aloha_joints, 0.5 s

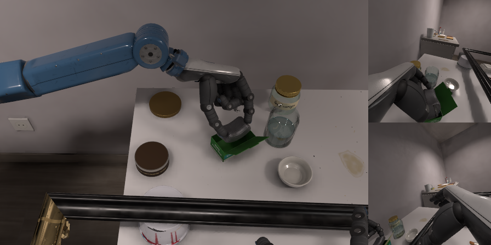R joints -29 55 19 121 23 -17 84, 660 -485 222, 66 53 -53, 75 -54 39, 136, tips 21 -15 175, 30 148 177, 6 149 178, -18 150 173, -40 147 146. L joints 41 4 -40 75 43 -54 37, 825 -195 97, -15 -64 -75, -98 22 0, 34, tips 21 -27 177, 21 -104 178, 9 -62 103, -14 -58 92, -30 -56 83. Torso joints 380. Camera 366 -483 790, 42 43 -80, 71 -70 0
[0.711, 0.063, -0.699, 1.308, 0.758, -0.934, 0.648, 0.25, 0.021, -0.027, 0.177, 0.021, -0.104, 0.178, 0.009, -0.062, 0.103, -0.014, -0.058, 0.092, -0.030, -0.056, 0.083, -0.501, 0.956, 0.323, 2.106, 0.407, -0.296, 1.466, 1.00, 0.021, -0.015, 0.175, 0.030, 0.148, 0.177, 0.006, 0.149, 0.178, -0.018, 0.150, 0.173, -0.040, 0.147, 0.146, 0.380]

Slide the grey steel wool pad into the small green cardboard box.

[0.699, 0.060, -0.701, 1.288, 0.756, -0.909, 0.633, 0.14, 0.021, -0.030, 0.177, 0.021, -0.102, 0.177, 0.009, -0.062, 0.103, -0.014, -0.058, 0.091, -0.029, -0.056, 0.083, -0.499, 0.956, 0.321, 2.105, 0.407, -0.296, 1.466, 1.00, 0.021, -0.015, 0.175, 0.030, 0.148, 0.177, 0.006, 0.149, 0.178, -0.018, 0.150, 0.173, -0.040, 0.147, 0.146, 0.380]
